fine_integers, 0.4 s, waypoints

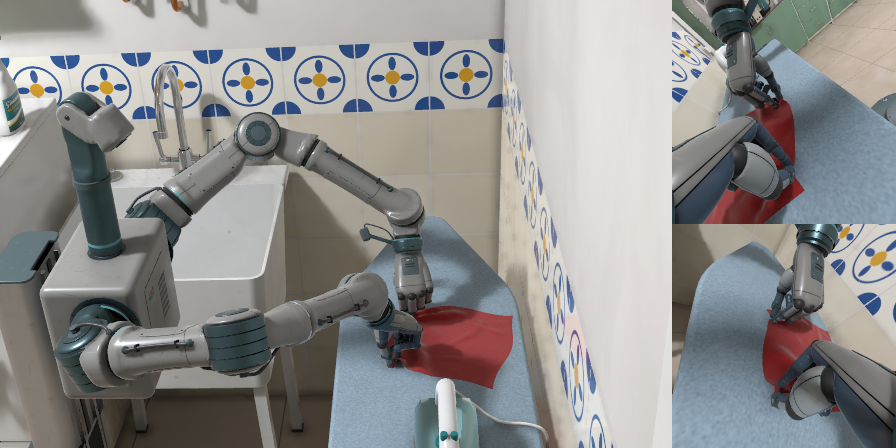R 555 64 895, -5 -6 -100, 65 75 -7, 0, tips 15 38 124, 16 62 122, 6 37 87, -9 31 78, -18 32 70. L 578 209 892, -1 8 -100, -13 99 8, 0, tips 15 -41 121, 17 -55 121, 7 -32 70, -8 -29 64, -17 -31 57. Camera 621 -1488 2081, -9 87 -49, 100 7 -6
55487,6395,89505,-10868,-29200,1104,0,1464,3829,12390,1571,6224,12222,609,3687,8718,-852,3142,7797,-1805,3175,7035,57824,20894,89232,1993,-31326,-1264,0,1544,-4138,12052,1681,-5523,12079,694,-3208,6976,-770,-2852,6401,-1728,-3090,5651

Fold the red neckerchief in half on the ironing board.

55692,6550,88916,-10849,-29149,1211,0,1467,4345,12201,1593,5789,12118,614,3668,8732,-859,3137,7749,-1748,3195,7081,57925,20741,88731,1988,-31279,-1379,0,1661,-4976,11782,1801,-4787,11846,691,-3207,6963,-794,-2863,6300,-1605,-3104,5767
